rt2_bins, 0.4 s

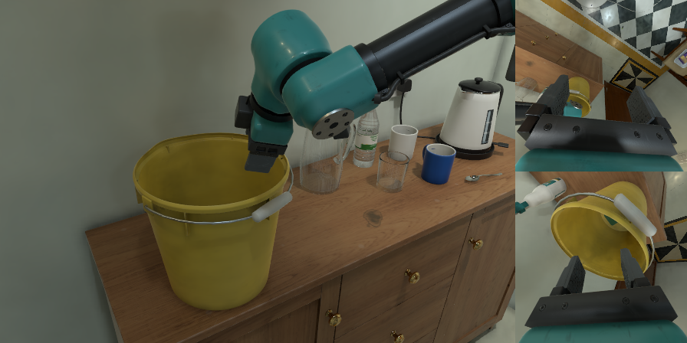R 692 -329 333, 30 -39 -87, -16 88 -45, 59. L 447 -36 564, 0 0 -100, 49 87 0, 94. Camera 581 243 621, 17 -85 -49, -98 -19 -1

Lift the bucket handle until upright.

0 115 137 124 103 129 174 112 128 128 128 128 128 128 0
